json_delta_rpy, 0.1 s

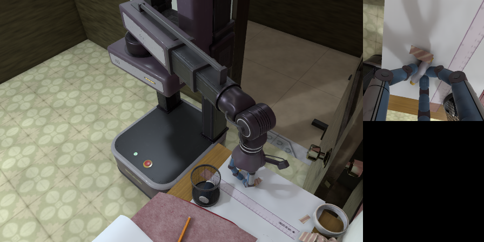R 214 599 17, 0 0 -100, 98 -20 0, 14, tips 0 -20 147, 10 8 145, -9 7 146. Camera 637 804 758, -46 -50 -73, -68 73 -7

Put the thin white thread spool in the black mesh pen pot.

{"arm": {"position": {"x": 0.0, "y": 0.0, "z": 9.7}, "grip": 0.00}}
